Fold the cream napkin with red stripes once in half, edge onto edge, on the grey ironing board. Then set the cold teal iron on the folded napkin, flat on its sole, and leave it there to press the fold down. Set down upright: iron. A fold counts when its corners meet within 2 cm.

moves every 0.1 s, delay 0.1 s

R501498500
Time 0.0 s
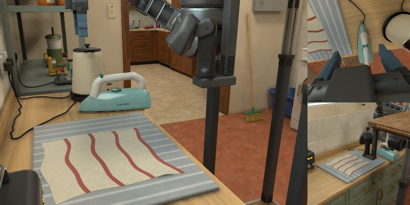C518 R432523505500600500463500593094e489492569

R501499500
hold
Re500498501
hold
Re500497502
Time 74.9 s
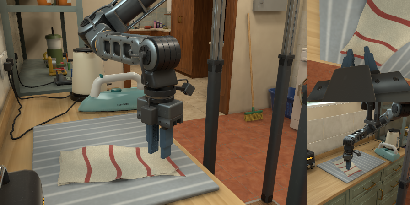C518 R502583401500600501423500564027e454519476

R516521497e509511492
R506519499e505506498
R501511501
hold
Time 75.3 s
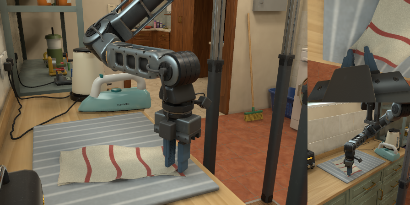C518 R510592399500600501423499564027e458524472

hold
hold
R500499501500500500473
hold
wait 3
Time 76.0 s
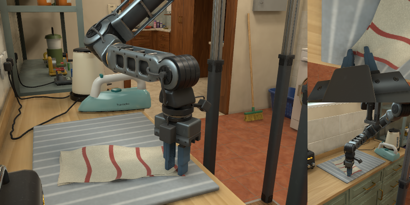C518 R510593399500600501423500564027e459524473

hold
hold
hold
hold
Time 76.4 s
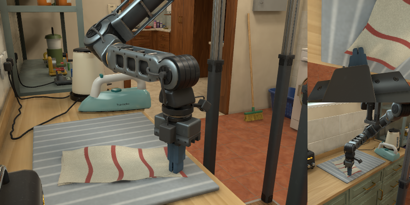C518 R510593399500600501423500564002e459524473

hold
R502491499
R503484497499500500500
R504482496
R506484495
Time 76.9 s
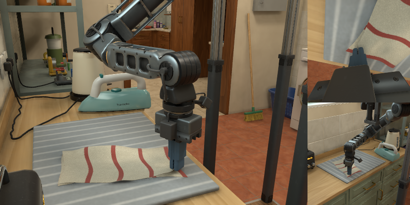C518 R511589398500600500423500564002e458523471

R508491492
R510499489
R509507491
R507510494
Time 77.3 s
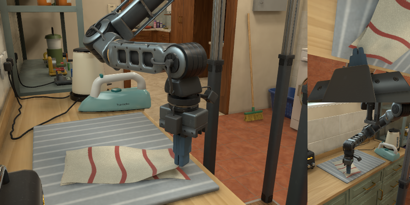C518 R513586395500600500423500564002e460524468

R504507497e502501495
hold
hold
hold
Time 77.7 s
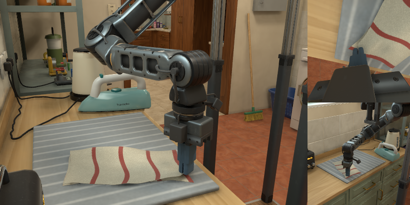C518 R515590393500600500423500564002e461525465

hold
R500500501
R500501501500500500528
R501501500
hold
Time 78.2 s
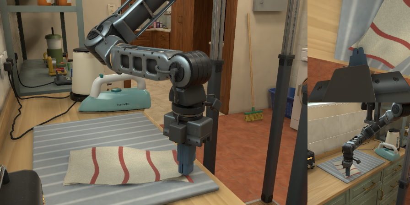C518 R515590393500600500423500564002e461525465

hold
hold
hold
hold
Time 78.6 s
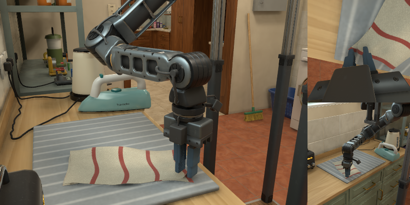C518 R515591393500600500423500564027e461525465

hold
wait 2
R504498499
R507498496499500500500
R508499494
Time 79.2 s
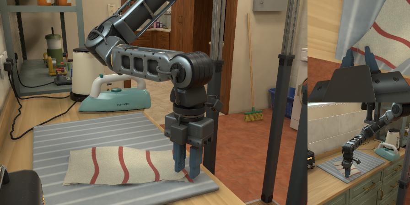C518 R516590392500600500423500564030e462526464

R508500495
R507500496
R505501497
R504501498
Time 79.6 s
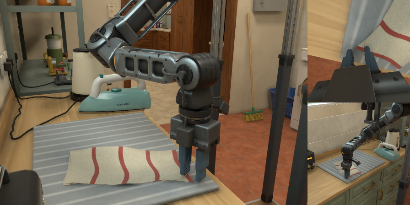C518 R519591390500600499423501564030e463527462

R503501499
R502502499
R502502499
hold
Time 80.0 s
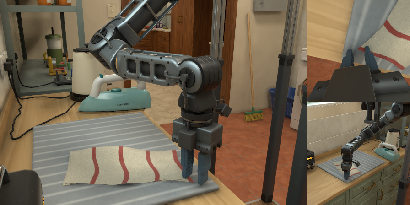C518 R520592389500600499423501564030e464527461

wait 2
R500499501
R500500501
R500501501
R501501501
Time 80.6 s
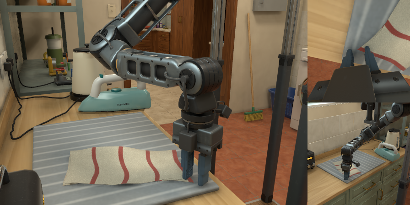C518 R520593389500600499423501564030e465528461

R501502501
hold
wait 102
R500487501500501499500
R498475504500502499504
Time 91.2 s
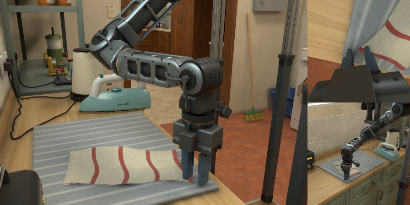C518 R520593389500600500423500564030e465528461

R489467513500503499500
R480465523500504500510e482487523
R472470532500506500500e480485535
R467479538501506500513e481485546
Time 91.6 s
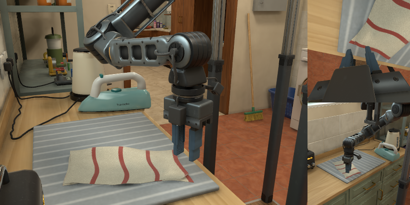C518 R514579396501600499427501568037e460524466

R464484540501506500500e484485552
R464485540500506500506e487484553
R464485541500506500500e490482555
R465485540501506500505e493480554
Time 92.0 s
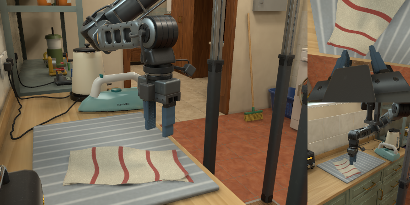C518 R498572412501600499433501574051e453518488

R464485540501506500500e497478554
R464485540501506500506e500477554
R465485540501506500500e504477553
R465485539500506500505e507476551
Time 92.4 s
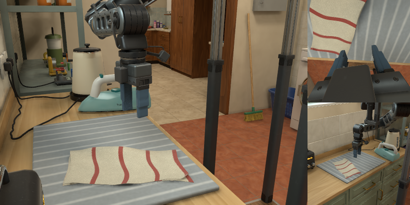C518 R480565431501600500441501581062e452506518

R466485540500506501500e511475550
R468485543501506501503e515476550
R473485546501507500500e520476550
R479486549500507500500e526476551
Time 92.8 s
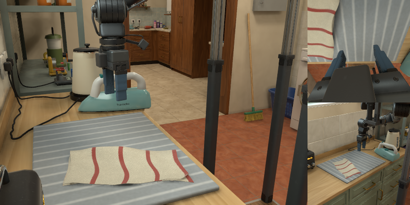C518 R467560447501600500448501585070e456498534

R486487551500506500500
R492488554501506500500
R495489554501506500500
R497489554500506500500
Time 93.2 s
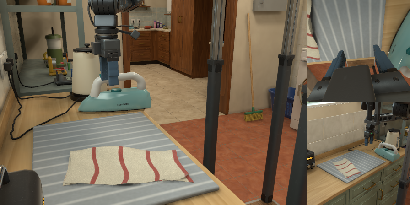C518 R461555469501600500456501590070e470488556

R497490555500506500500e548474540
R498491554501505500500
R498493554501504500500
R498495554500503500500
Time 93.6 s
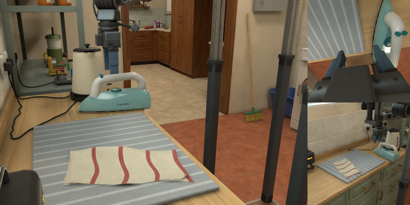C518 R460552493501600500463500593070e490478574

R499497554500502500500
R500499552e544481515
R501500541e533484510
R501500530
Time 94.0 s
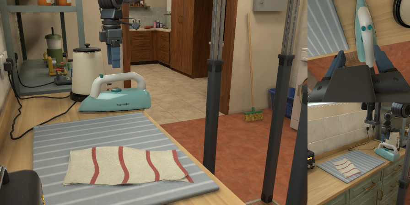C518 R459551515501600500466501594070e511470583

R501499515
hold
hold
hold
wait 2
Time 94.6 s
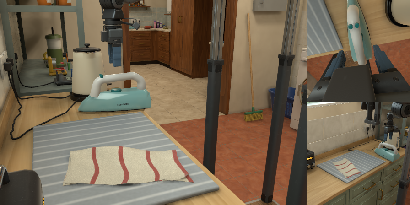C518 R459552521501600500466500594070e518467584

R502499499
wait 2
R501498499
hold
R501500499
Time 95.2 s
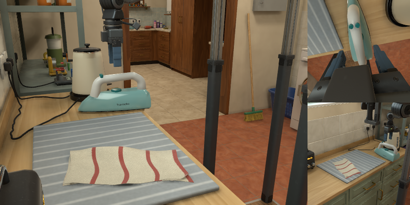C518 R459552520501600500466500594070e517467584

R500511499
R500523499500499501500
R500532499
R500535499
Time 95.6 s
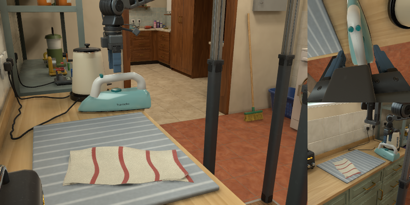C518 R458559520500600500465500594070e517471584

R500531500
R501524500
R501512500
R502503499
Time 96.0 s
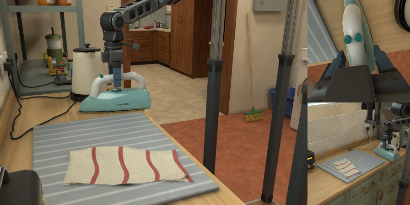C518 R458572520500600500465500594070e516482582

hold
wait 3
R501498501
hold
R501498501
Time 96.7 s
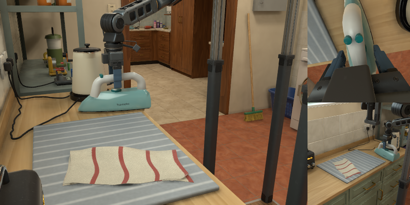C518 R458572520500600500465500594070e516482582

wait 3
R501499500500500500460
R501499500500500500460
R501498500500500500460
hold
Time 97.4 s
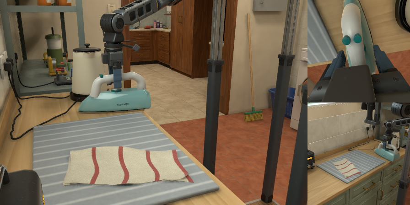C518 R458572520500600500465500594070e517481582

R501498499500500501460
R501499499500500501460
R502499500500500500460
R502499500500500500461
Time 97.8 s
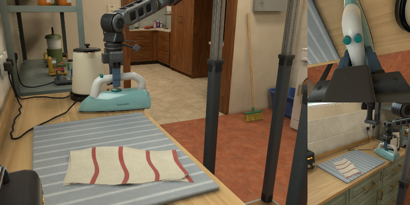C518 R458572520500600500465500594035e517482582

hold
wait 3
R501489500
R501478499e498484503
R501466491501500500500
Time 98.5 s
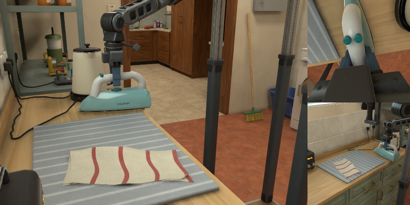C518 R458570520500600500465500594034e517481582

R502459481501501500500
R503468467500502500500
R504483456499503501500
R504493450499503501500
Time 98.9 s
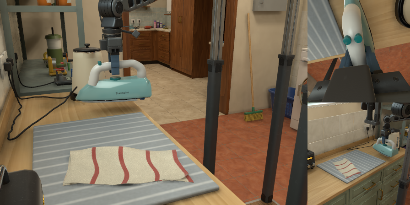C518 R459558510501600501468499595034e511475582

R504494449499503500500
R504494450499503500500
R504494450499502501500
R504495450499502501500
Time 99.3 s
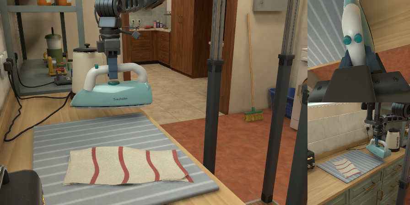C518 R460558489500600501473499596034e494485574

R505495451499503500500
R505495451499503500500e460520463
R506495451499502500500e462519460
R510495452499503500500e466520457
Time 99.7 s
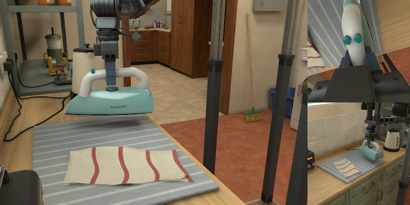C518 R462558468500600501478499598034e476495559

R515495453499505500500e471521456
R519496454499505500500e476522455
R522497455499505500500e473511453
R523497456499506500500e470502451
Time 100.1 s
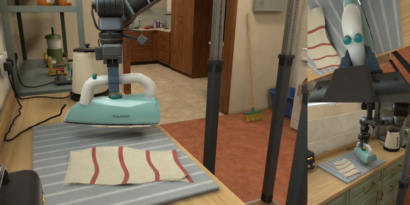C518 R469558448500600501486499599034e463505540

R523496456499506500500e474504448
R523496456499506500500e474498446
R523496456499506500500e479500445
R522496457500505500500e486505444
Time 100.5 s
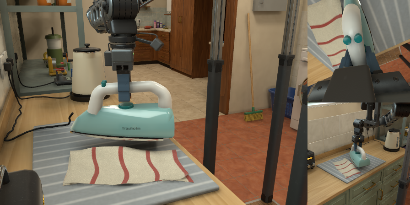C518 R478558429500600500497500600034e452506517

R523496457500505500500e486497443
R521495460499505500500e490494448
R519495464499505500500e496501455
R514496473499504500500e501505466
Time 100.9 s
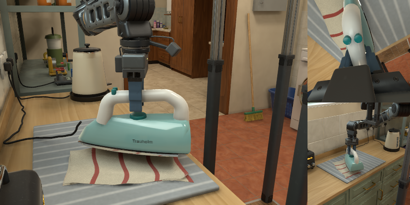C518 R488559411500600501505499600034e446506493

R510496482500502500500e501503478
R505494492500501500500e501501489
R502494498e500499497
Re499499501
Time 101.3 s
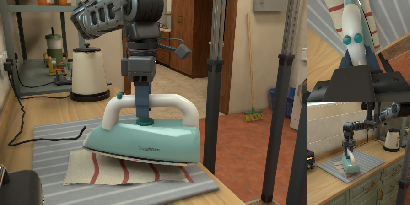C518 R491559404500600501509499600034e447508482

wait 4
R500495501
hold
hold
R501495501
hold
R502497501
R503501501
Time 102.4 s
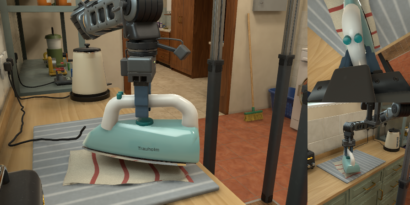C518 R491559404500600500509500600034e447509482

R504503502
R504504502e501502501
R505504502e501502501
R505504502e502503500
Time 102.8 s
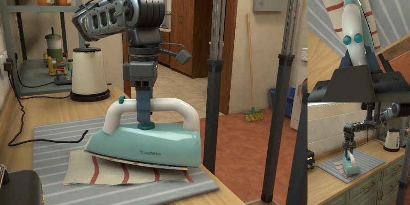C518 R492562404500600500509500600034e448510483

R504502501e502503500
Re500501500
hold
R501494501
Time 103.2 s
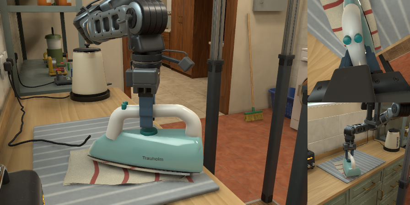C518 R493565405500600500509500600034e449512483

hold
hold
R502496500
R503498499
R503499498
